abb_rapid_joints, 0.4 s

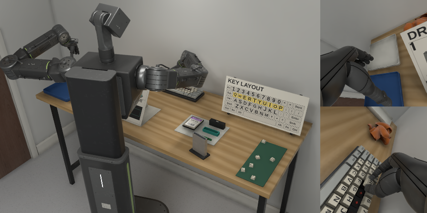R joints 65 28 -69 58 95 -60 -51, 628 -125 55, 0 0 -100, 35 94 0, 4, tips 13 27 105, 13 51 106, 5 37 60, -8 34 54, -18 33 49. L joints 120 99 -100 133 74 -81 44, 397 383 275, 0 0 -100, -98 -18 0, 81, tips 13 10 103, 18 -89 104, 3 -90 105, -11 -90 102, -24 -88 86. Torso joints 714. Base. Camera -1190 -652 1096, 79 27 -54, 30 -95 -5
T_ROB_R: MoveAbsJ [65.4,27.6,-68.6,57.7,94.8,-60.3,-51.3], vmax, fine, tool0;
T_ROB_R: g_MoveTo 4.2;
T_ROB_R: Set_thumb [12.8,27.1,104.5];
T_ROB_R: Set_index [12.9,50.8,106.0];
T_ROB_R: Set_middle [5.4,37.1,60.4];
T_ROB_R: Set_ring [-8.0,33.7,53.5];
T_ROB_R: Set_little [-17.7,32.9,48.5];
T_ROB_L: MoveAbsJ [119.8,98.8,-99.5,133.1,74.3,-81.0,44.4], vmax, fine, tool0;
T_ROB_L: g_MoveTo 80.6;
T_ROB_L: Set_thumb [12.7,10.3,103.3];
T_ROB_L: Set_index [17.7,-89.0,104.3];
T_ROB_L: Set_middle [3.3,-89.5,105.2];
T_ROB_L: Set_ring [-10.5,-90.1,102.1];
T_ROB_L: Set_little [-23.7,-87.9,85.7];
Set_torso [713.6];
Set_base [0.0,0.0,0.0];

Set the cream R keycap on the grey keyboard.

T_ROB_R: MoveAbsJ [65.3,27.1,-68.6,57.0,94.8,-60.1,-52.1], vmax, fine, tool0;
T_ROB_R: g_MoveTo 0.0;
T_ROB_R: Set_thumb [13.0,30.2,104.5];
T_ROB_R: Set_index [13.1,47.5,105.2];
T_ROB_R: Set_middle [5.4,37.0,60.2];
T_ROB_R: Set_ring [-8.0,33.8,53.3];
T_ROB_R: Set_little [-17.5,32.9,48.7];
T_ROB_L: MoveAbsJ [119.8,98.7,-99.5,133.0,74.3,-80.9,44.4], vmax, fine, tool0;
